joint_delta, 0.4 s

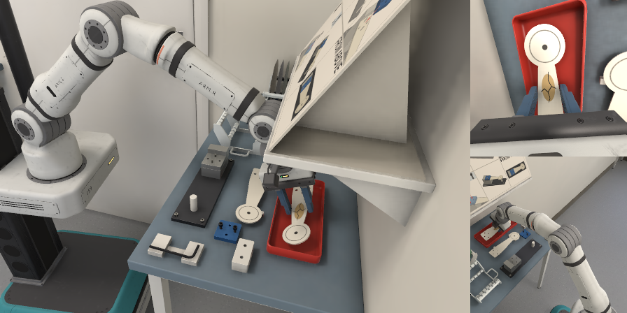R joints 15 41 75 4 41 80, 766 -175 34, 39 -5 -92, -91 12 -40, 39. Torso joints 371. Camera 663 -742 553, -7 82 -57, 99 12 4

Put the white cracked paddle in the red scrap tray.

R500509499500493500515
